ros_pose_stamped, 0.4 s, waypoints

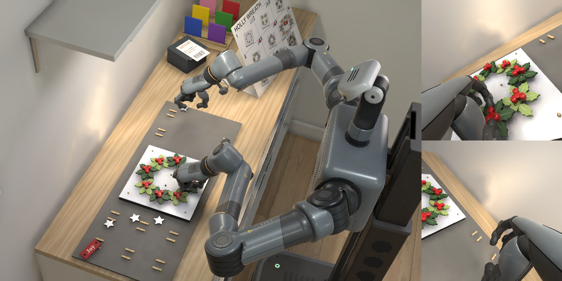R 574 -212 129, 0 0 -100, 98 20 0, 18, tips 17 22 108, 26 70 109, 6 44 75, -13 40 67. L 502 48 40, 2 -7 -100, -98 -18 0, 8, tips 17 -28 107, 25 -61 109, 6 -45 63, -14 -43 57. Base. Camera 241 1154 1486, 12 -67 -73, -96 -26 7
right_pose: {position: {x: 0.5741, y: -0.2122, z: 0.1292}, orientation: {x: 0.633, y: 0.774, z: 0.000, w: 0.002}}
right_gripper: {position: 0.0183}
right_thumb: {thumb_x: 0.0172, thumb_y: 0.0221, thumb_z: 0.1077}
right_index: {index_x: 0.0261, index_y: 0.0700, index_z: 0.1090}
right_middle: {middle_x: 0.0056, middle_y: 0.0437, middle_z: 0.0748}
right_ring: {ring_x: -0.0131, ring_y: 0.0402, ring_z: 0.0665}
left_pose: {position: {x: 0.5024, y: 0.0482, z: 0.0403}, orientation: {x: 0.767, y: -0.641, z: 0.027, w: 0.020}}
left_gripper: {position: 0.0082}
left_thumb: {thumb_x: 0.0169, thumb_y: -0.0284, thumb_z: 0.1070}
left_index: {index_x: 0.0253, index_y: -0.0614, index_z: 0.1085}
left_middle: {middle_x: 0.0056, middle_y: -0.0447, middle_z: 0.0635}
left_ring: {ring_x: -0.0135, ring_y: -0.0427, ring_z: 0.0567}
base: {forward: 0.0000, left: 0.0000, turn_left: 0.000}

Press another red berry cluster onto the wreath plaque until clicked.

right_pose: {position: {x: 0.5744, y: -0.2121, z: 0.1295}, orientation: {x: 0.636, y: 0.772, z: 0.001, w: -0.002}}
right_gripper: {position: 0.0139}
right_thumb: {thumb_x: 0.0182, thumb_y: 0.0260, thumb_z: 0.1067}
right_index: {index_x: 0.0261, index_y: 0.0660, index_z: 0.1080}
right_middle: {middle_x: 0.0056, middle_y: 0.0437, middle_z: 0.0728}
right_ring: {ring_x: -0.0131, ring_y: 0.0402, ring_z: 0.0645}
left_pose: {position: {x: 0.5024, y: 0.0482, z: 0.0383}, orientation: {x: 0.767, y: -0.641, z: 0.026, w: 0.020}}
left_gripper: {position: 0.0063}
left_thumb: {thumb_x: 0.0170, thumb_y: -0.0283, thumb_z: 0.1062}
left_index: {index_x: 0.0253, index_y: -0.0604, index_z: 0.1085}
left_middle: {middle_x: 0.0056, middle_y: -0.0448, middle_z: 0.0634}
left_ring: {ring_x: -0.0134, ring_y: -0.0425, ring_z: 0.0575}
base: {forward: 0.0000, left: 0.0000, turn_left: -0.001}
